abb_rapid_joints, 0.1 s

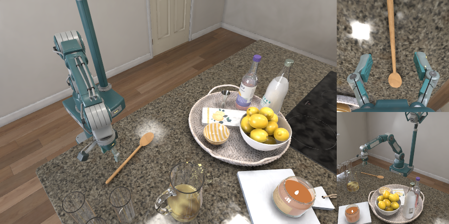R joints 17 29 79 0 72 -119, 559 -162 121, 0 0 -100, -98 -21 0, 56. Base. Camera 1030 -323 776, -52 50 -70, 70 71 -1
MoveAbsJ [16.8,28.9,78.6,-0.1,72.4,-118.9], vmax, fine, tool0;
g_MoveTo 55.7;
Set_base [0.0,0.0,0.0];

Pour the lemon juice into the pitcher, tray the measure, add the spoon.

MoveAbsJ [17.0,29.2,78.8,-0.1,71.9,-119.1], vmax, fine, tool0;
g_MoveTo 43.7;
Set_base [0.0,-0.1,0.0];
